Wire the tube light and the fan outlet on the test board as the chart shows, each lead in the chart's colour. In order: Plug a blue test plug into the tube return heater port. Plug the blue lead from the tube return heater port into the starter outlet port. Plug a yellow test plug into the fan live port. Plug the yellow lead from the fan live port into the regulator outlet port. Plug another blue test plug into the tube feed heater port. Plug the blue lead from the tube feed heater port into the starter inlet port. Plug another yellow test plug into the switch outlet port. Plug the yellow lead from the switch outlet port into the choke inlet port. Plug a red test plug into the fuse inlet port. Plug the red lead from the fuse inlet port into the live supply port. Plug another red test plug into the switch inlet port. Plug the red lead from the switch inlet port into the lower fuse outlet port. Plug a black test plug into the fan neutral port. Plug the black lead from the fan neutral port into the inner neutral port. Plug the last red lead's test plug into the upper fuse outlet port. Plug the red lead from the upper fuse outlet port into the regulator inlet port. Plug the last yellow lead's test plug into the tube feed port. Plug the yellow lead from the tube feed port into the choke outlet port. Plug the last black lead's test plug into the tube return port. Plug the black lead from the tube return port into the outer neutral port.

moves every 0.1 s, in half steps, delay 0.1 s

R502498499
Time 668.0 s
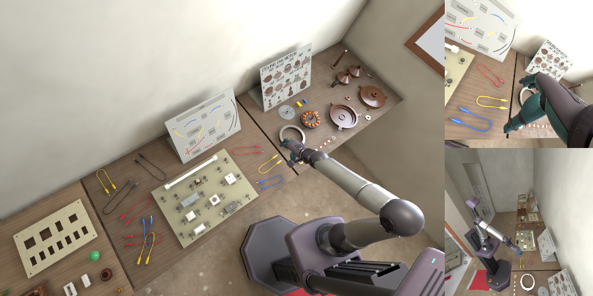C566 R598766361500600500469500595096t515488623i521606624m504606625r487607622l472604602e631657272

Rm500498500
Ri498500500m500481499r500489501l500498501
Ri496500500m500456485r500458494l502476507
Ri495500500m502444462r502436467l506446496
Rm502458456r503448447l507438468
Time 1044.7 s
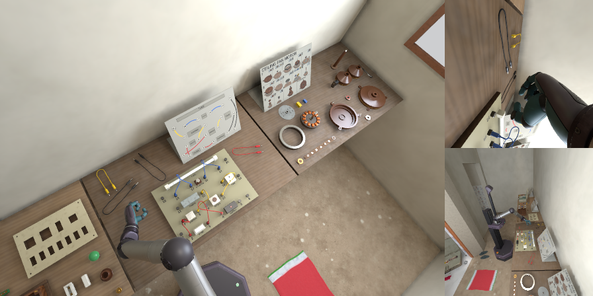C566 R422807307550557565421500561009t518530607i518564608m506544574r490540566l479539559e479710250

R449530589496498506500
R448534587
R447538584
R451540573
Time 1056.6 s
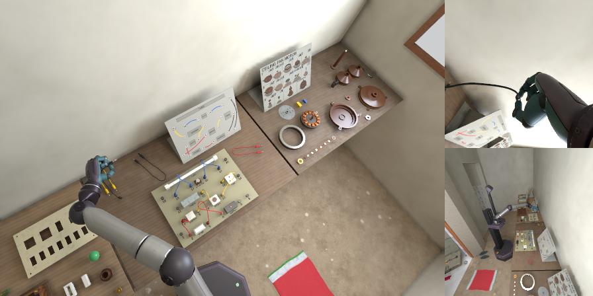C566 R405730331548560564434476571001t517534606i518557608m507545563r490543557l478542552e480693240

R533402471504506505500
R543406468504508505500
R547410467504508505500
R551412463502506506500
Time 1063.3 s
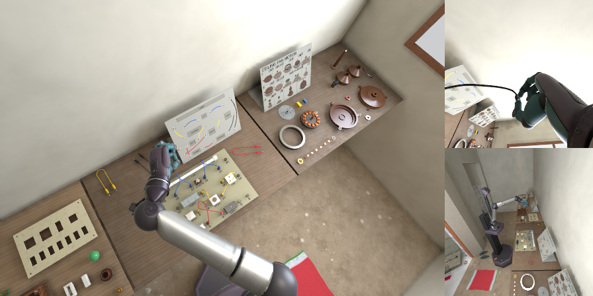C566 R478679328551560562446466577001t517534606i519556608m507545563r490543556l478542551e549661236

B519431500
B519429500
B519429500
B519430500
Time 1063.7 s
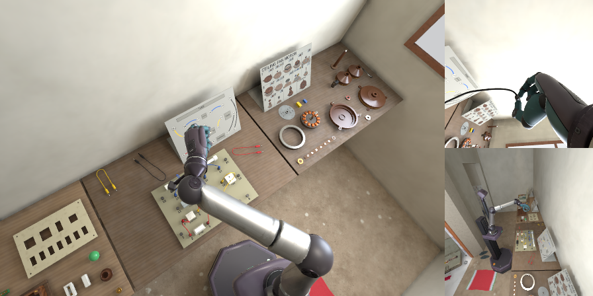C566 R500679343551560562446466577001t517534606i519556608m507545563r490543556l478542551e568662249

B519431500
B518432500
B517435500
B516439500
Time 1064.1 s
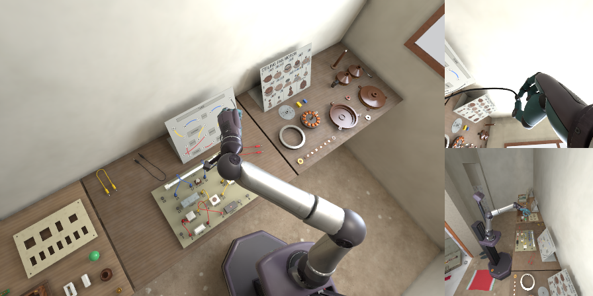C566 R529679362551560562446466577001t517534606i519556608m507545563r490543556l478542551e599662270

B515443500
B514448500
B513453500
B511460500
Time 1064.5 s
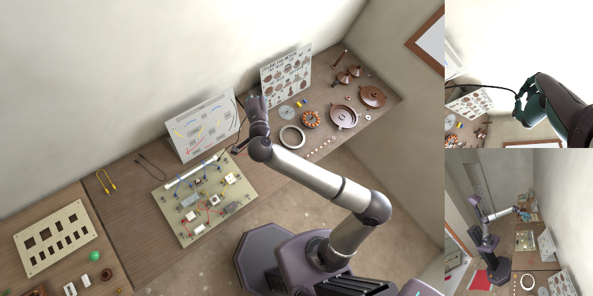C566 R548679375550560562446466577001t517534606i519556608m507545563r490543556l478542551e619662282

B509466501
B507473501
B505481500
B503489499
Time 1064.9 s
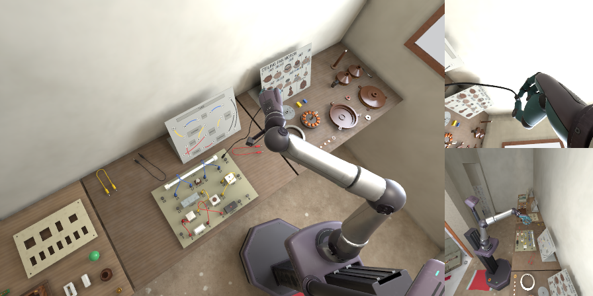C566 R558679381550560562446466577001t517534606i519556608m507545563r490543556l478542551e627661288

hold
hold
hold
hold
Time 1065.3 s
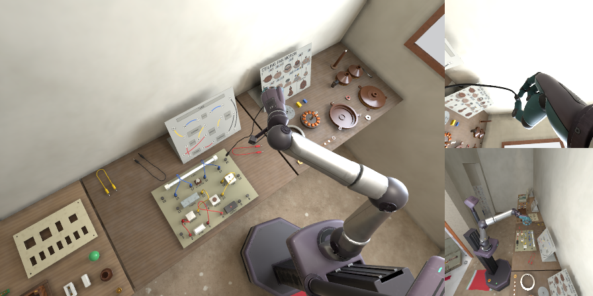C566 R559679382551560562446466577001t517534606i519556608m507545563r490543556l478542551e630662290

hold
hold
hold
hold
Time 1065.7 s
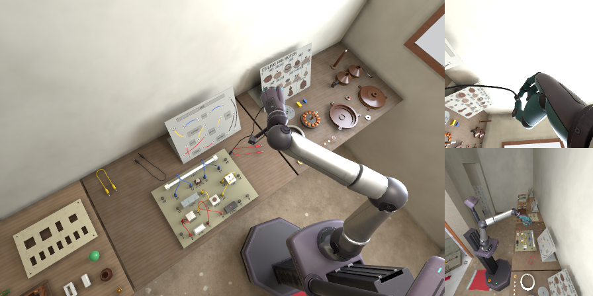C566 R559679382551560562446466577001t517534606i519556608m507545563r490543556l478542551e630662290

hold
hold
hold
hold
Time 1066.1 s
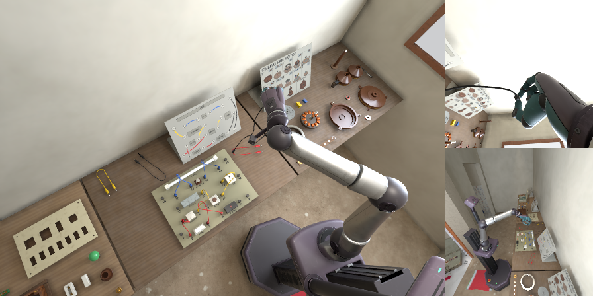C566 R559679382551560562446466577001t517534606i519556608m507545563r490543556l478542551e630662290

hold
hold
hold
hold
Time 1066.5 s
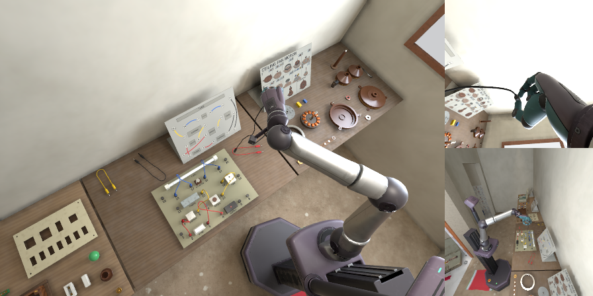C566 R559679382551560562446466577001t517534606i519556608m507545563r490543556l478542551e630662290

hold
hold
hold
hold
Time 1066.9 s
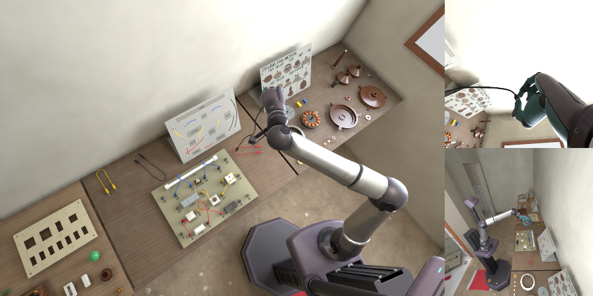C566 R559679382551560562446466577001t517534606i519556608m507545563r490543556l478542551e630662290

hold
hold
hold
hold
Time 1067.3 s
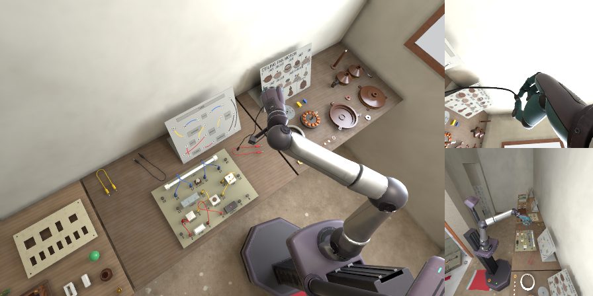C566 R559679382551560562446466577001t517534606i519556608m507545563r490543556l478542551e630662290

hold
hold
Rt501504498i501496499
Rt500499502i500500503m500499509r500498507l501497507
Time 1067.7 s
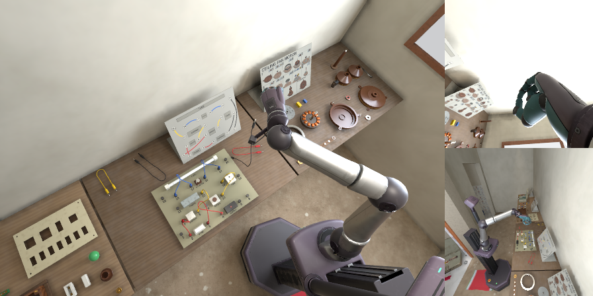C566 R559679382551560562446466577000t518539604i520551605m507545563r490543556l478542551e630662290

Rt500501502m499499512r500497510l501497509
Rt499503502r500498509
hold
Rt500503498i500497498m500500501
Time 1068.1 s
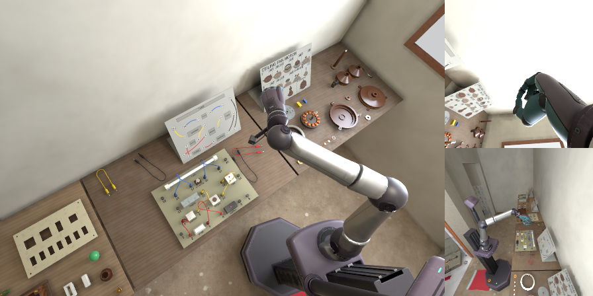C566 R559679382551560562446466577000t517540607i520552608m506544574r490540566l479539559e630662290

Rt501508495i501491495m500500497r500501498l500500498
Rt502512491i502487491r500500497
Rt502513491i502487491m500500497l501500497
Rt503513492i501488492m500500497r500500497l501501497
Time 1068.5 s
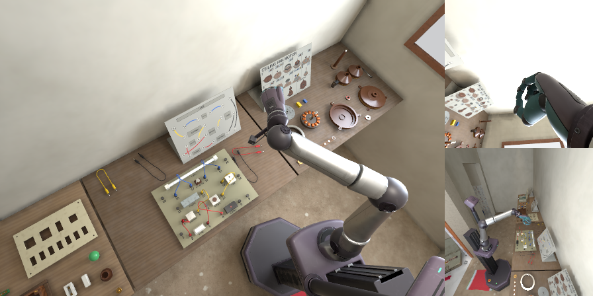C566 R559679382551560562446466577000t516541606i520550607m506544571r490540563l479539557e630662290

Rt503513492m501500497r500500497
R509500501m501500497l500500498
R524506505500502500500m500500497r500501497l500500498
R544514512500504500500m500500497l500500498
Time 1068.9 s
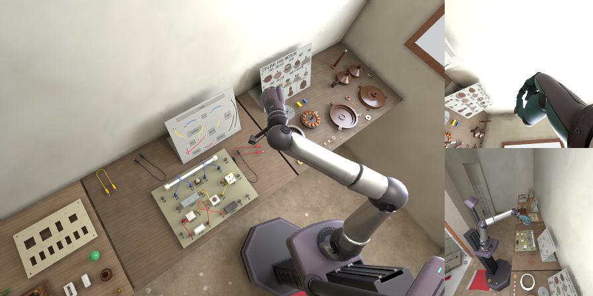C566 R559679382551560562446466577000t516541606i519550607m507544568r490540561l479540555e630661290

R566522517500508500500m500500497r500501497l500501498
R584532523500510500500m500500497r500501497l500501498
R592538526498510501500
R595546529497510499500m500501498l500501499
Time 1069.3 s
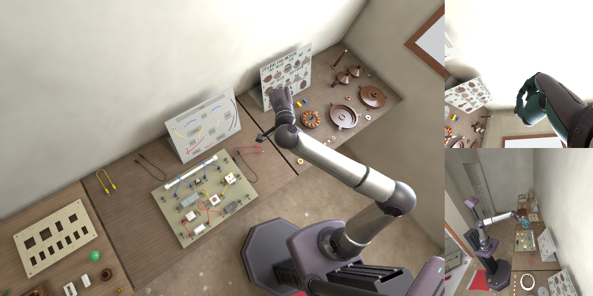C566 R572684386554560559450466580000t516541606i519550607m507544564r490542557l479541552e635659285

R593550530497510499500r500501499l500501499
R591554529497510499500
R588558528497510499500
R585560525497508499500
